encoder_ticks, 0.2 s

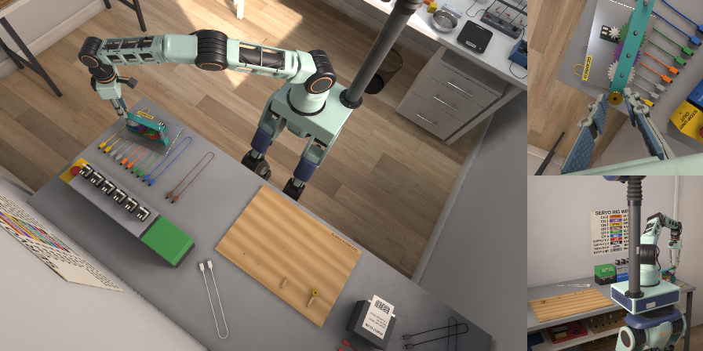R joints 42 66 -28 46 27 73 -17, 442 -542 148, 0 0 -100, 72 70 0, 31. Torso joints 405. Base. Camera 781 187 1173, -39 -14 -91, -56 82 11
2530,2798,1728,2566,2352,2878,1852,31,405,0,0,2048

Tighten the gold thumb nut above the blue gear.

2552,2788,1788,2566,2296,2870,1542,31,405,0,0,2048
